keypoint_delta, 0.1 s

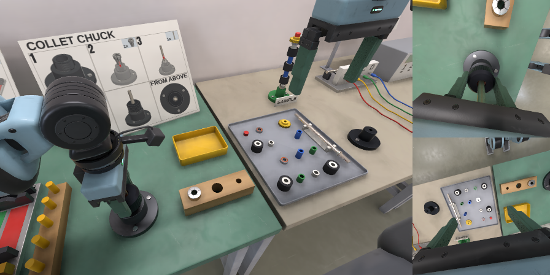R 203 163 307, 0 100 0, -94 0 -34, 110. L -161 358 198, 0 100 0, 22 0 -97, 53. Base. Camera 1234, 0 70 72, 100 0 0

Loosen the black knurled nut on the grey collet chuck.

R500500500 L501500500503500486497500515 B500500500
